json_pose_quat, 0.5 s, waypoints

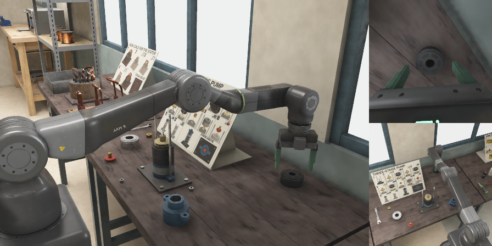R 842 -94 64, 0 0 -100, 80 -60 0, 94. Base. Camera 32 -769 606, 47 80 -37, 86 -51 0
{"arm": {"position": [0.842, -0.094, 0.064], "rotation": [0.001, -0.893, -0.450, 0.001], "gripper": 0.094}, "base": [0.000, 0.000, 0.000]}

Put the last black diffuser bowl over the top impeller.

{"arm": {"position": [0.842, -0.094, 0.028], "gripper": 0.085}}
